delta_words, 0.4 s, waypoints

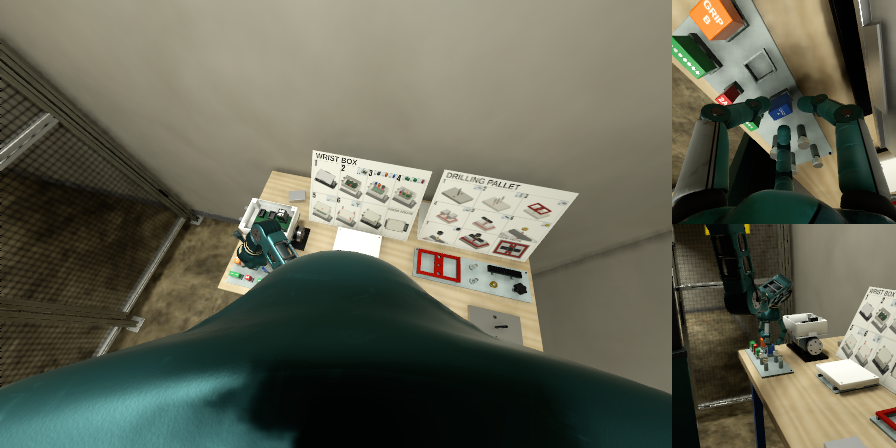R -260 795 241, 0 100 0, 96 0 28, 38, tips 0 -27 152, 23 14 153, -24 14 153. Base. Camera 853, 0 89 45, 100 0 0

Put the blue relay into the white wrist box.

R down 8 tipaway 0 close 1t500500500i498499500m501499500
